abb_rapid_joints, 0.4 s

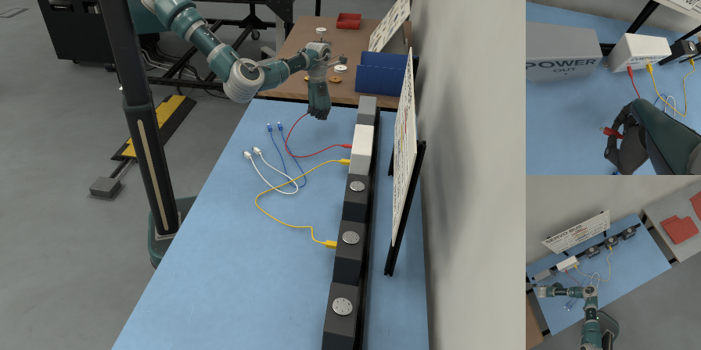R joints 42 39 -53 86 45 -98 112, 526 -209 78, -16 40 -90, 16 -89 -42, 1, tips 18 34 106, 19 55 108, 7 46 62, -10 43 56, -22 42 51. Torso joints 817. Base. Camera 118 -1442 845, 13 77 -63, 98 -19 -3
MoveAbsJ [41.7,38.6,-53.4,85.8,44.6,-97.6,112.0], vmax, fine, tool0;
g_MoveTo 1.1;
Set_thumb [17.7,34.5,106.4];
Set_index [18.6,55.4,108.0];
Set_middle [6.7,45.6,62.1];
Set_ring [-10.2,43.4,55.7];
Set_little [-22.0,41.8,51.0];
Set_torso [817.1];
Set_base [0.0,0.0,0.0];

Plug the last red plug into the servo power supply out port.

MoveAbsJ [42.6,29.0,-53.7,76.1,30.8,-96.4,140.5], vmax, fine, tool0;
g_MoveTo 0.1;
Set_thumb [19.9,52.3,96.5];
Set_index [22.6,39.5,97.0];
Set_middle [6.7,45.7,62.0];
Set_ring [-10.4,42.9,56.1];
Set_little [-21.6,41.8,51.1];
Set_torso [816.3];
